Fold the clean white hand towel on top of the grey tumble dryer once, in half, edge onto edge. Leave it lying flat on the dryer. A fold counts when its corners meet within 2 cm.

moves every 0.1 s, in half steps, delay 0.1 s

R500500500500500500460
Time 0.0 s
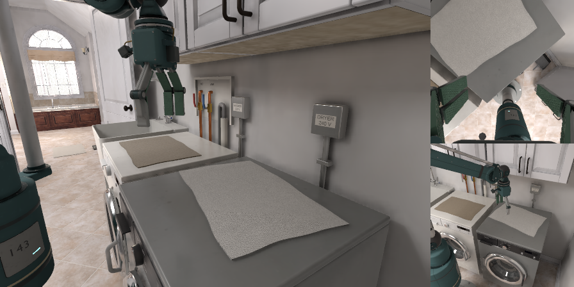C515 R465525401500600500477500403164e317390411

R502510510500510500460
R508526529500528500460
R512540545502544499500
R513548557502554499500
R515556567504562499460
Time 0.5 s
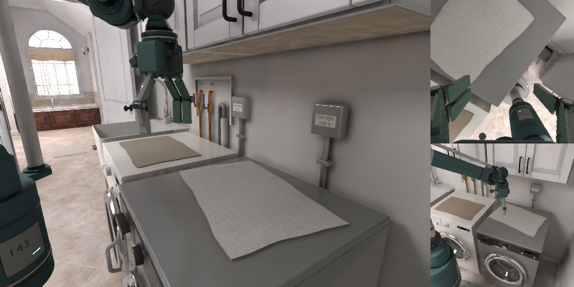C515 R467532408500600499453499412143e321390410

R518562575504570499460
R518560575503576498460
R519560577505578497460
R518556575505578497460
R518554575505576497463
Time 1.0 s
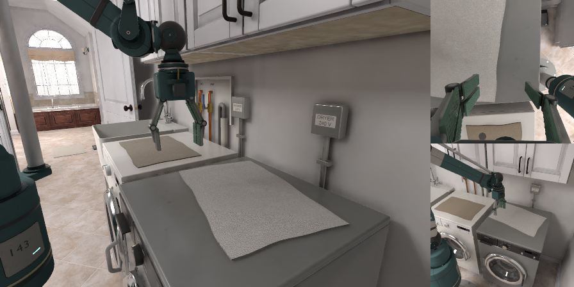C515 R472549429502600499407501464108e336391412

R518552575505576497500
R519550572505576497500
R519546572504578499500
R518542571504578499500
R519540569503576498500
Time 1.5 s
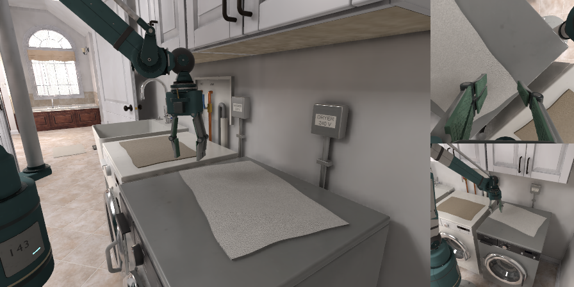C515 R477563449503600497407504537081e352393418

R515536563503570498500
R516532557502564499500
R512524545502552499500
R509518538502542499500
R504508519503524500500
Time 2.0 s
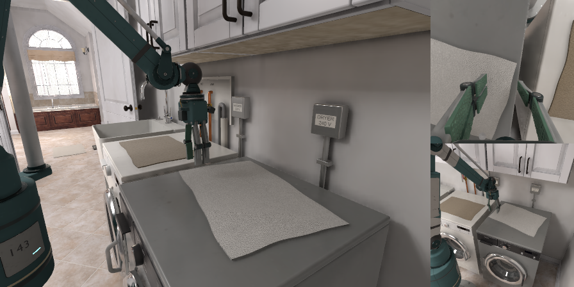C515 R481572464503600494445506583081e366397426

R503502508503508500500
hold
hold
R497516500502498499478
R496532498
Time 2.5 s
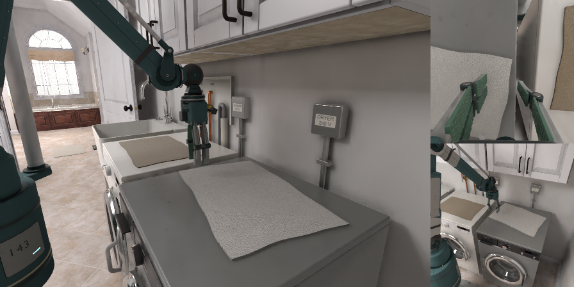C515 R481573466502600495451505587081e368398427

R498538497500500500500
R497538500
R498532501
R500522500
R500514500
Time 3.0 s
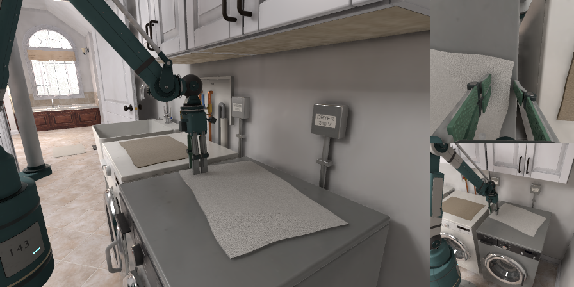C515 R480581466503600496451505587059e374400429

hold
hold
R502508496500500500491
R504504495500500500484
R504504492499500498500
R504504492496500498500
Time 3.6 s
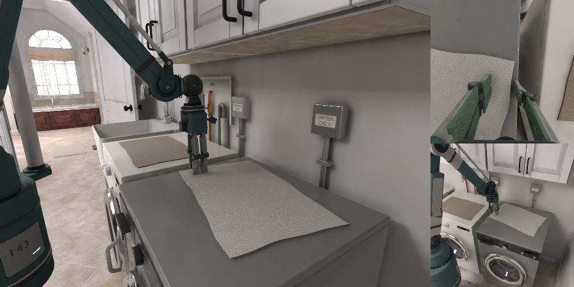C515 R481581465502600495451505587058e374400429

hold
R502504499503500500497
R502502496515500507500
R504498495528500515497
R504498492533500519500
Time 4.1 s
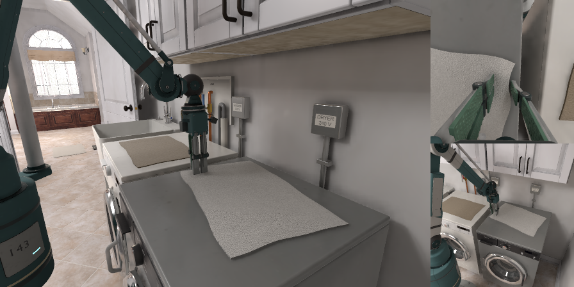C515 R481581464501600498451503587044e374400428

R504500492535500519500
R504500492535500519500
R506502491534502520497
R506504491534502520496
R504506492535500519500
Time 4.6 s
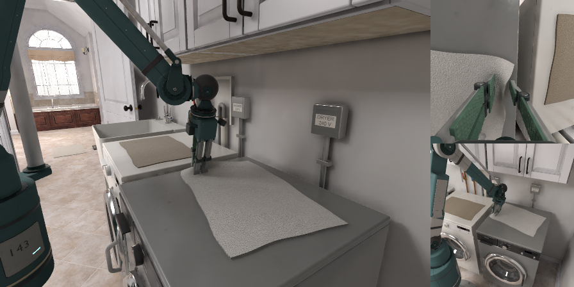C515 R483579462485595527454469583038e383403421

R504506492533500519500
R504510492529500517490
R504512495517498510500
R505512494506498505490
R504512495
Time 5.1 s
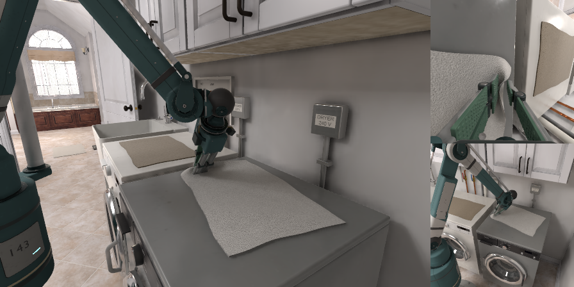C515 R484580459473583550460444572025e396409415

R504508492501500502492
R504506495
R504504495
R502502496499500498495
R504502495
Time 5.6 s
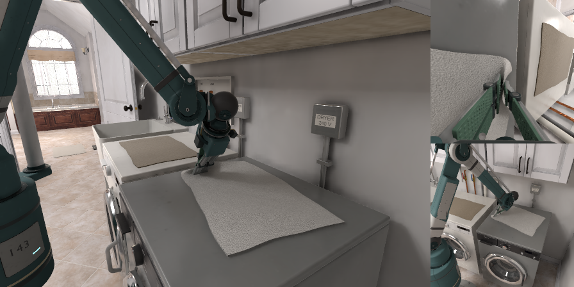C515 R485581457472582550460442571008e398411414

hold
R502500499
R500494497
R501486492
R503482491
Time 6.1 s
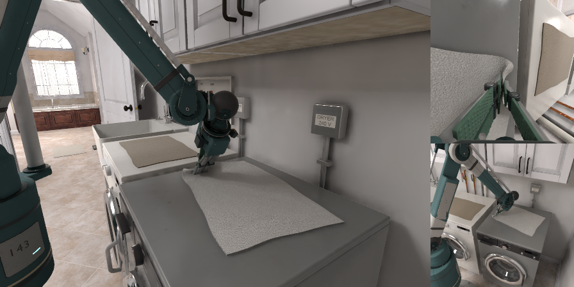C515 R486580456472582550460443571005e398410414

R505484489
hold
R500498497
hold
hold
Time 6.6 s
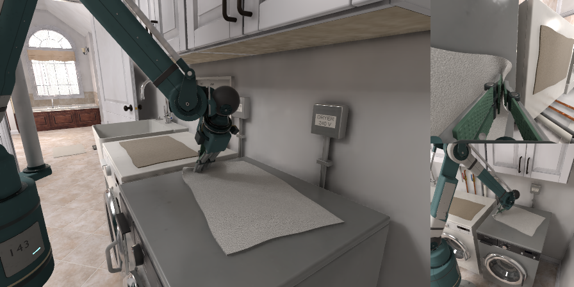C515 R486577454472582550460443571005e396409413

R514486485500502500500
R531470468502504499500
R544460455503506498500
R549456448502508496500
R554454441501508494500
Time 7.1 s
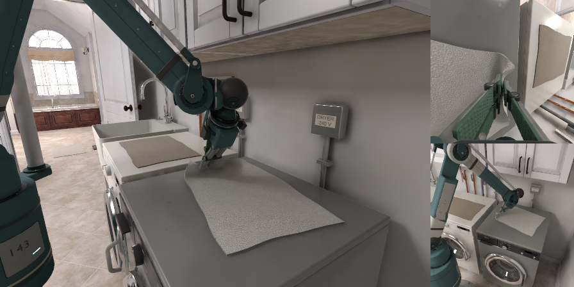C515 R494570447475582552461442572005e395409410

R555454435501506494500
R557456431503506493500
R557460428
R555468425501506494500
R554478421503508493500
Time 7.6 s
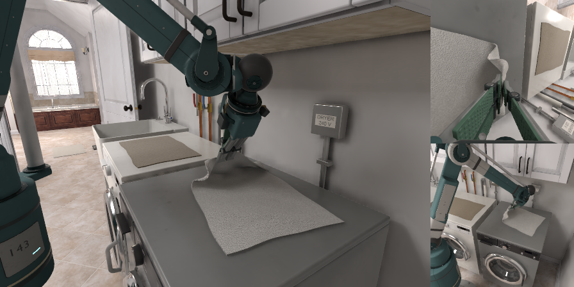C515 R509558428480582554462443573005e394409403

R549488417503512491500
R549496412501514492500
R544500409501518492500
R541500408500522490500
R532500407499526488500
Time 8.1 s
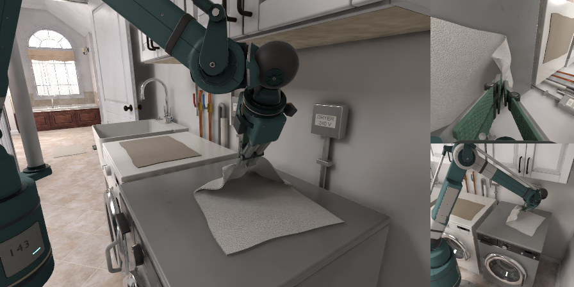C515 R522555404493580559468442575005e398411393

R525504407498528487500
R510508410495532486500
R495512416492534486500
R486516417489536488500
R483524417490536492500
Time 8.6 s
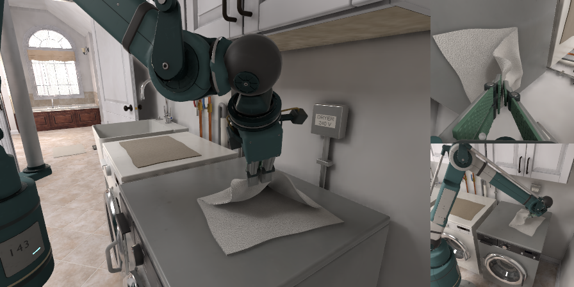C515 R526557379519581556484446583004e391409384

R479534417492532496500
R474540421494526499500
R468544430492512503500
R467544442490496510500
R483536468493482515500
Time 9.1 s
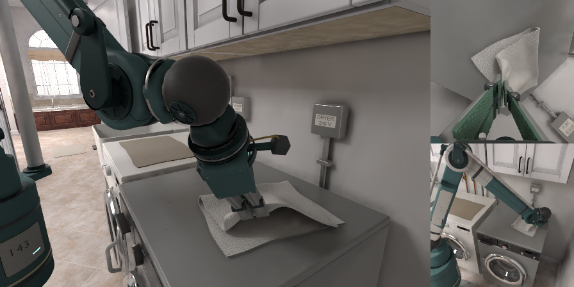C515 R519567358532582547500451587004e386408379

R497528492495472518500
R505520504497466517500
R505516507497466517500
R505516507499466516500
R506518508499466516500
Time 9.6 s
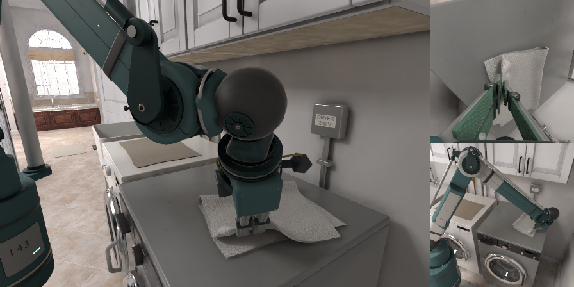C515 R518573356506587549483452586004e397415374

R506522505498468514500
R506522505496470512500
R503514505497480507500
hold
hold
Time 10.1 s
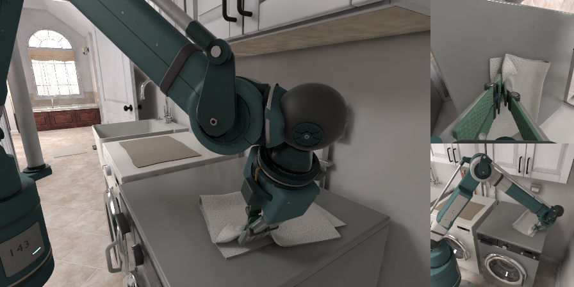C515 R519578358485587547467451581004e410424373

R500500500
hold
R500500500500500500519
R498496504
R496494508
R497494509
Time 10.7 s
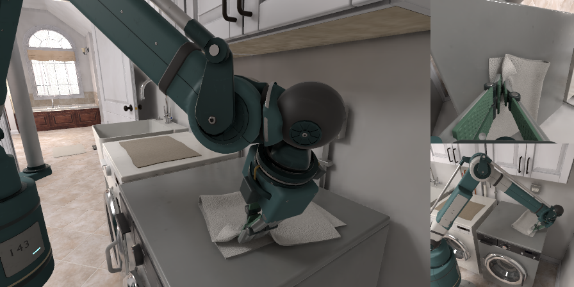C515 R519577358486587546467452581011e410424373

R497494509
hold
R500498500
R506492488
R510480479500500500540
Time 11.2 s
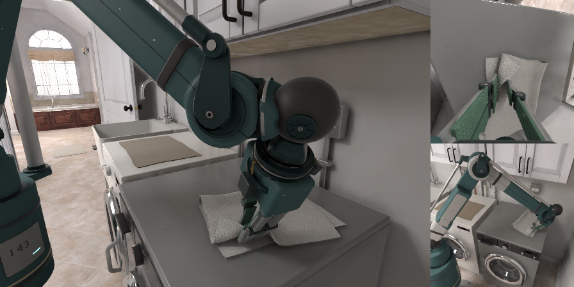C515 R519576359486588546467452581024e409423375

R517468469500500500540
R525462466499500496540
R530462469497504482540
R530460479495506472540
R532460487495506465540
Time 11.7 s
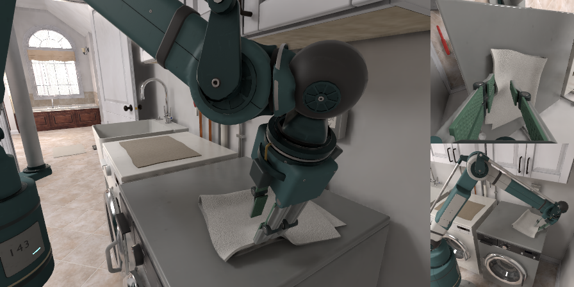C515 R525567351493589545465455582052e406422373

R537462494494506463540
R539460497494508463540
R541458503494508463532
R541460506495508465500
R537466511495506469500
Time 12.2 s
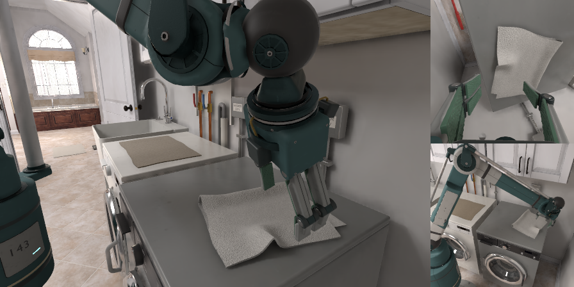C515 R535556350524588540457472586110e393412377

R523480508497504482500
hold
hold
R500500500500500497500
hold
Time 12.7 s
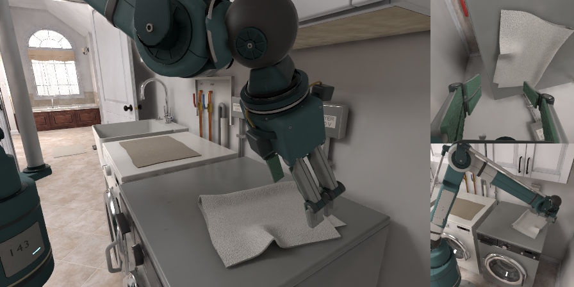C515 R539552352534586538457478587110e389409380

R503502500499502498460
R519512506493504500460
R539526514485506503460
R553536519476508504500
R556542517473508504460
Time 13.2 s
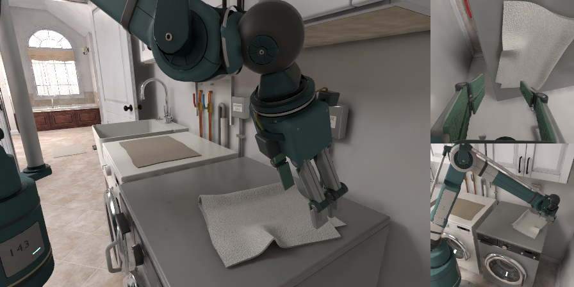C515 R545556354534589531460485590083e391410382

R553544517473510504460
R549546514473510504460
R539542514473508504460
R531540510477508502460
R523536508481508501467
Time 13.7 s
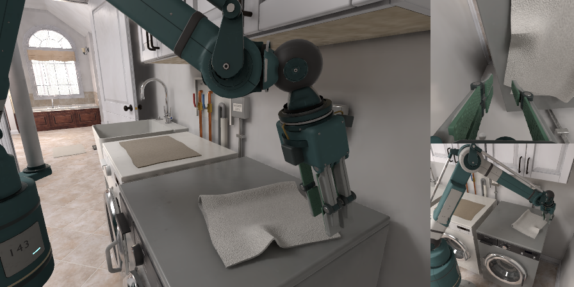C515 R558568357531595506467505594039e403415388

R516530506484506501500
R509516503
R503504500
hold
hold
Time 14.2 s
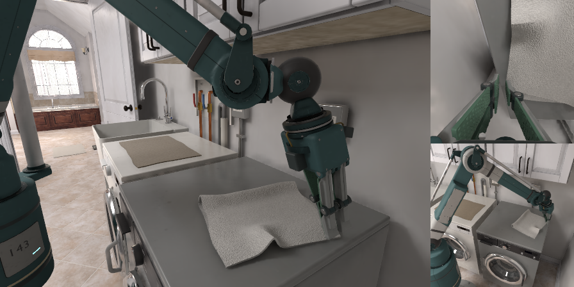C515 R562574359530595496470513595017e408418391

hold
R500500500
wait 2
R500510503
R500522503
R500526503
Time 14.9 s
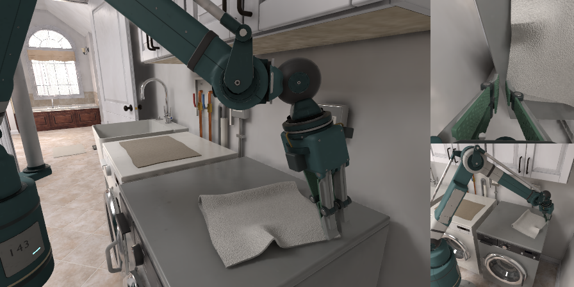C515 R561574359531595496470513595017e408419391

R498522501
R500516500
R500512500
hold
R501502502
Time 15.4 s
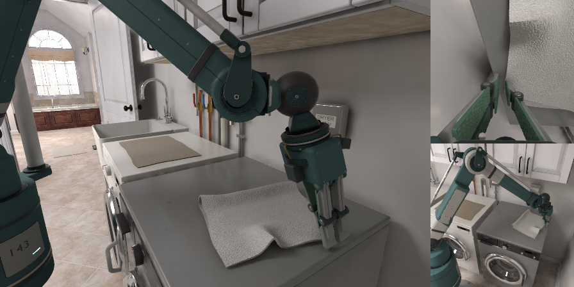C515 R561580359531595496470513595017e411421390

R511502505
R520502508
R524502510
R524502513
R525502512
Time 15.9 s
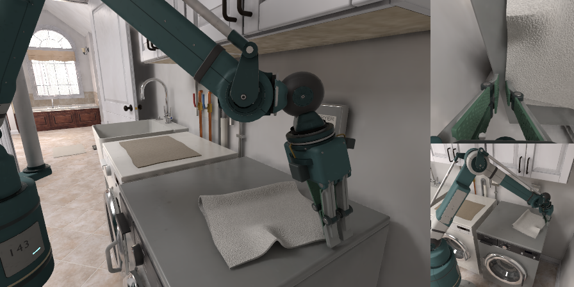C515 R564580360530595497470513595017e413422391

R525502512
R525502512
R522500511
R515502507499500498500
hold
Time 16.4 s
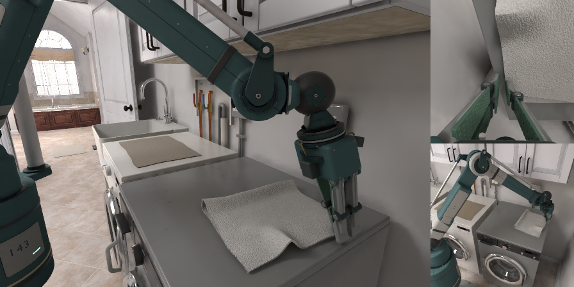C515 R571580364530595496470513595017e417425392

hold
hold
R503492500
R500480500
R493468497
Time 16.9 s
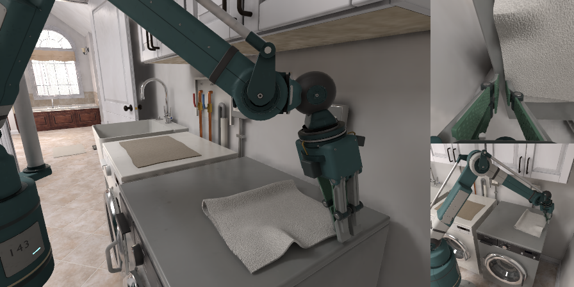C515 R572579364530595496470513594017e417425392

R487462495500496500540
R484470494496480501540
R481482494490460500540
R475486493487442499540
R470486492486432500540
